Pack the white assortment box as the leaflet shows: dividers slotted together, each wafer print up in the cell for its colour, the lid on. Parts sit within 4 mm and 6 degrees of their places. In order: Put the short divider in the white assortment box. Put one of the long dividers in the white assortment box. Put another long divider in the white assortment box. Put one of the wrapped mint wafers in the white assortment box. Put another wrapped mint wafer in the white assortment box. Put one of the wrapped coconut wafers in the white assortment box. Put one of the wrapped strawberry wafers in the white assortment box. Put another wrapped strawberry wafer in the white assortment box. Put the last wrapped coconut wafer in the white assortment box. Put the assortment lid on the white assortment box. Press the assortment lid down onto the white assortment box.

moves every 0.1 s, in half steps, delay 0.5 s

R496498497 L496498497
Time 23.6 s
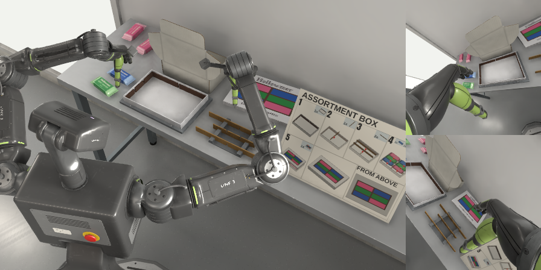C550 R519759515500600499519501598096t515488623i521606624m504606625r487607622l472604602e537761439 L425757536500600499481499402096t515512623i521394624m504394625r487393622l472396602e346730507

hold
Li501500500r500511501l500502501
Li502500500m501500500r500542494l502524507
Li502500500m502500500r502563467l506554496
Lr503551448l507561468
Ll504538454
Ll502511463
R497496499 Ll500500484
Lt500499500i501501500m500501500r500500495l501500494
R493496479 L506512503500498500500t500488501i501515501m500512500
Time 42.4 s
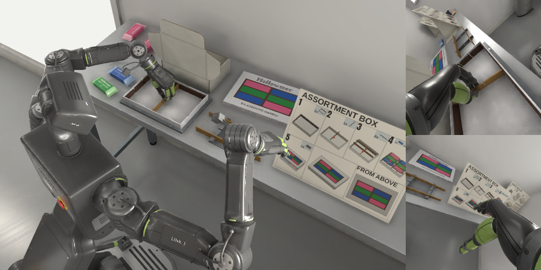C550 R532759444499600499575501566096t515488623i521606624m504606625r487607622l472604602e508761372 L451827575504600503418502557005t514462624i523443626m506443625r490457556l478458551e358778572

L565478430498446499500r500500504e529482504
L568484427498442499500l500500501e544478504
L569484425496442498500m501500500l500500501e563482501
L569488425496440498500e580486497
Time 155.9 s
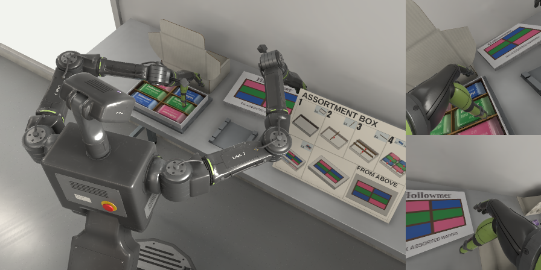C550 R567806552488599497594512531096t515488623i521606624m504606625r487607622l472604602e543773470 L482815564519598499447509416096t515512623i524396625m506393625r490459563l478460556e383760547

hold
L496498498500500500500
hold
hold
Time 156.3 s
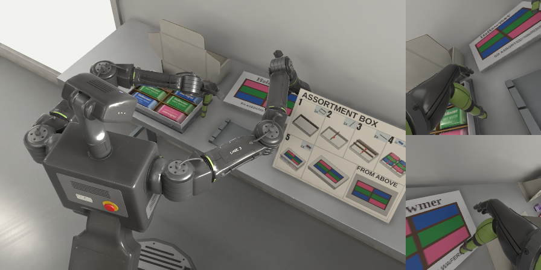C550 R576820556486599498598515512096t515488623i521606624m504606625r487607622l472604602e538776478 L496822558501600502458502409096t515512623i524394624m506393625r490459566l479460558e407765539

R496498498 L497498500
hold
hold
hold
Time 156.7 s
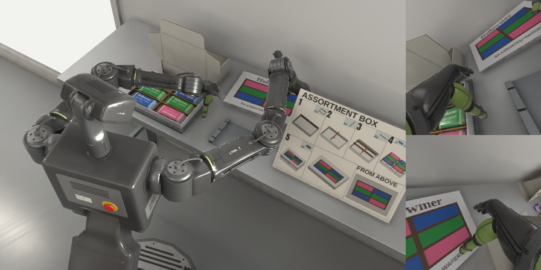C550 R576820556486599499598514512096t515488623i521606624m504606625r487607622l472604602e538776478 L496821558501600502459503409096t515512623i524394624m506393625r490459566l478461559e408765538

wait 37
R497498500 L499500498
R497510500 L504510505e509520496
R497524500497500500500 L510520513
R497532500e493508510 L510526517e516548491
R496528501e495510506 L512526516e513552488
R493518500 L512522509
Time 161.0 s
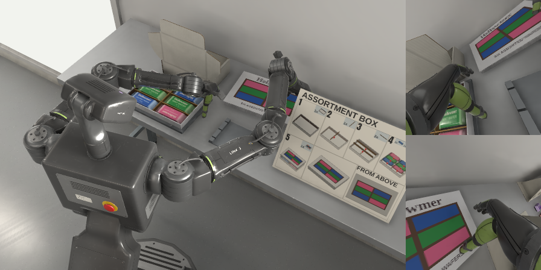C550 R576820556486599499598514512096t515488623i521606624m504606625r487607622l472604602e538776478 L496822558501600502459503409096t515512623i524394624m506393625r490459566l478461559e408765538

R488508504 L511512502
R485500504 L510504497
R485498504 L510500493
R486496505 L508498491
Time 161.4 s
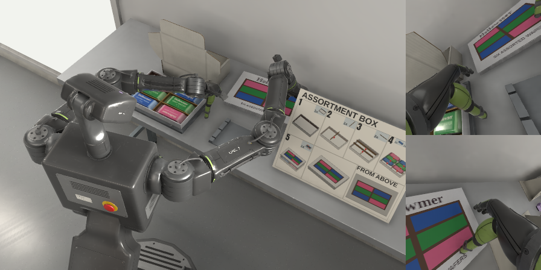C550 R576826556486599497598514512096t515488623i521606624m504606625r487607622l472604602e538778479 L499826561501600502459502409096t515512623i524394624m506393625r490459566l478461559e410771537

R485496506 L508498491
Ri501496501 L507498492
R490496500i501495502 L504496492i504498500
R490488497i501493503 L500488493
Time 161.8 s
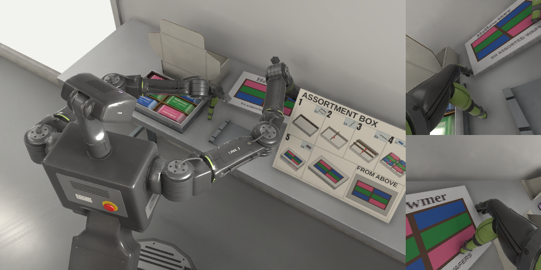C550 R574828557486599498598514512096t515488623i521607624m504606625r487607622l472604602e537779479 L502829562501600502459502409096t515512623i523394624m506393625r490459566l478461559e413775535

R491478494i501492503 L497478490
R486472488i501490504 L491472484i505497499
R480472480i501491503 L486470478
R477474475 L483472473i504496499
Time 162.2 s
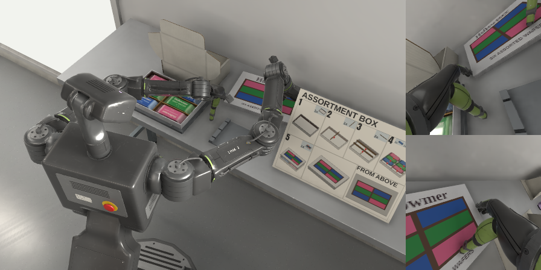C550 R573828558487599498598514511096t515488623i520611622m504606625r487607622l472604602e537779480 L503829561501600502460503409096t515512623i521395625m506393625r490459566l478461559e414776534

R480474470i500501500 L479474471i500499500
R480476470i500505499 L479478471i498500500
R481478471i500505498 L481480474
R487486482 L486486485i498500500
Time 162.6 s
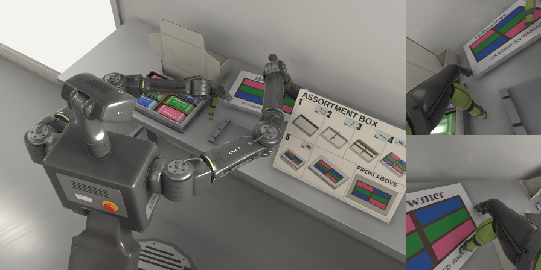C550 R572824556487599498598514512096t515488623i521604625m504606625r487607622l472604602e538778479 L502826559501600502459503409096t515512623i524395625m506393625r490459566l478461559e414774535

Li499500500
hold
hold
L498498497
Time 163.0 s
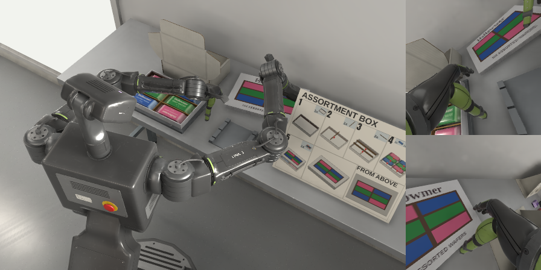C550 R568819550487599498598514512096t515488623i521604625m504606625r487607622l472604602e542777472 L498821553501600502459503409096t515512623i525394624m506393625r490459566l478461559e410772537

hold
hold
hold
Rt499494498i500507498m500492500r500494500
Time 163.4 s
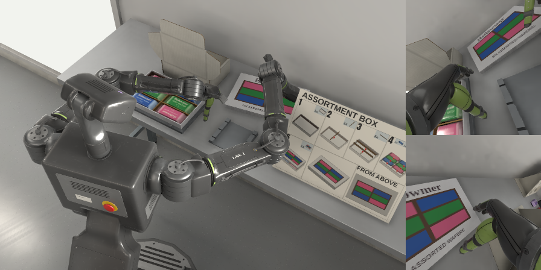C550 R567818549486599498598514512096t515488623i521601626m504606625r487607622l472604602e543777470 L498820552501600502459503409096t515512623i524394624m506393625r490459566l478461559e409771538

Rt499485493m500491500
Rt498482491r500494500
Ri500502499r500496500
hold
hold
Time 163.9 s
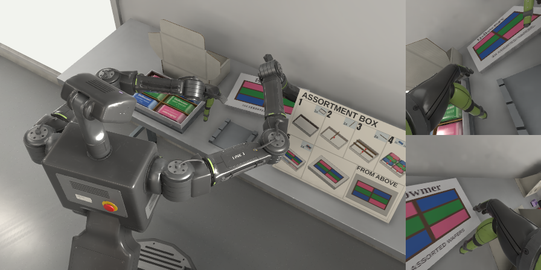C550 R567818549486599498598514512096t515488623i521601626m504606625r487607622l472604602e543777470 L498820552501600502459503409096t515512623i524394624m506393625r490459566l478461559e409771538

Ri500504499
hold
Ri500503499
Ri500498501
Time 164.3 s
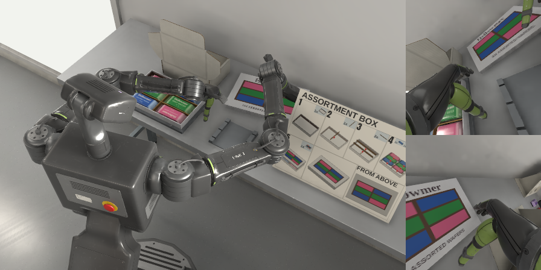C550 R567818549486599498598514512096t513470614i521605624m504598625r488599622l472604602e543777470 L498820552501600502459502409096t515512623i524394624m506393625r490459566l478461559e409771538

hold
Ri500498500
Ri500499500
Ri500499500
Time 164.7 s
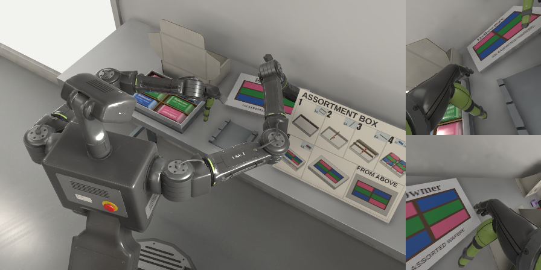C550 R567818549486599498598514512096t513469614i521607624m504598625r488598622l472604602e543777470 L498820552501600502459502409096t515512623i524394624m506393625r490459566l478461559e409771538

Ri500494501
Ri500495501
Ri500495501
hold
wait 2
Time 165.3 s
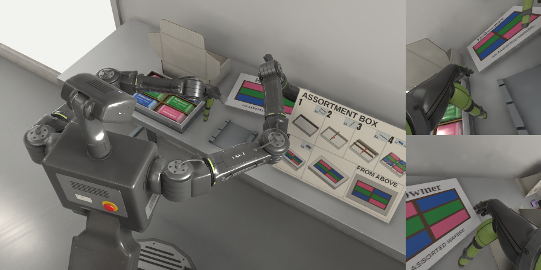C550 R567818549486599498598514512096t513469614i521604624m504598625r488598622l472604602e543777470 L498820552501600502459502409096t515512623i524394624m506393625r490459566l478461559e409771538

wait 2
R504500502503514500500 L502504506502498499500
R511502504506528498500 L505510514502496499500
R515502506508534497500 L506514515500496500500
R516502505506536498500 L508514514500496500500
R515500504506536498500 L508514514500494500500
R514500505508534497500 L506514515500494500500
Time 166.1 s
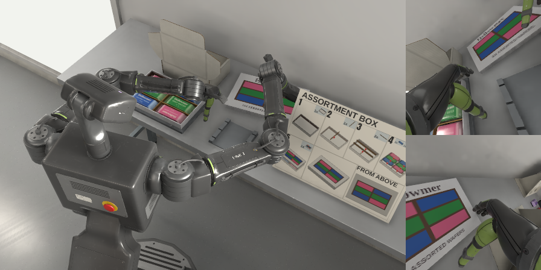C550 R567818549486599498598514512096t513469614i521598626m504598625r488598622l472604602e543777470 L498820552501600502459502409096t515512623i524394624m506393625r490459566l478461559e409771538

R514504505508534497500 L506514515502496499500
R514508505506532498500 L508514517502496499500
R508518504504524499500 L508512514500494500500
R504528502504514499500 L507512512500494500500
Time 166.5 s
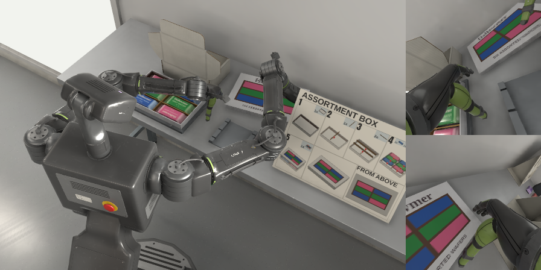C550 R570819551488599505599513489096t513469614i521598626m504598625r488598622l472604602e541777474 L500823555501600503461503408096t515512623i524394624m506393625r490459566l478461559e411773536

R497530500502506499500 L509508508
R493524500 L510504503
R487514502 L508500497
R482502503 L508498494
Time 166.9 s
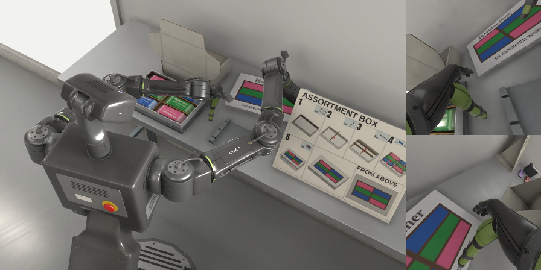C550 R574821552491599513593513466096t513469614i521598626m504598625r488598622l472604602e537777480 L502827559501600503465503406096t515512623i524394624m506393625r490459566l478461559e414775534

R479498505 L510496493
R481498504m500499500 L510496493
R485498504i500498500m500497501r500498500 L507496492
R487498500i500497500m500493501r500496500 L503496490
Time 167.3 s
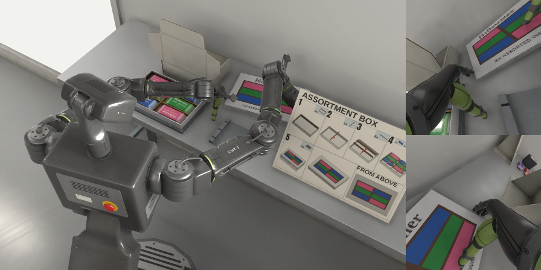C550 R575827553492599515591513460096t513469614i521598626m504598625r488598622l472604602e536780481 L504829561501600503467503406096t515512623i524394624m506393625r490459566l478461559e418776531

R480498487501502502500m500490501r500493501 L494496485502504499500e496492505
R472498476501506502500i500495500m500488500r500491501 L485498479502508499500
R467498469501506502500i500493501m500487500r500491501 L480496473500510500500
R465498469501506502500i499493501m500488499r500491501 L479496471499510498500i506501501
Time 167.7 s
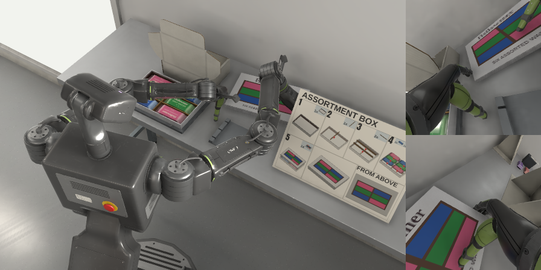C550 R572828554493599514591512460096t513469614i521600625m504600625r488600621l472604602e535780482 L506829561500600503468503405096t515512623i521394624m506393625r490459566l478461559e420776529

R465496469501506502500m499489499r500494501 L480496473499510498500
R465496469501506502500i499497502m499492499r500496501 L481498471497512500500i507501501
R466496471500504503500m499495500r500500501e512498476 L483498470497512500500i508501501
R467498472500504503500i501500501m500498500r500503500 L484498472499512498500i509502501
